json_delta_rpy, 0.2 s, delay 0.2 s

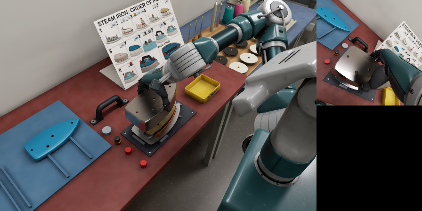R 430 -141 157, 0 0 -100, 99 -13 0, 96, tips 15 -13 122, 21 104 124, 5 102 125, -12 99 122, -28 99 105. Base. Camera 113 308 707, 38 -57 -72, -83 -56 0

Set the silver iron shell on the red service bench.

{"arm": {"position": {"x": 0.2, "y": 28.8, "z": -1.4}, "grip": 0.90}}
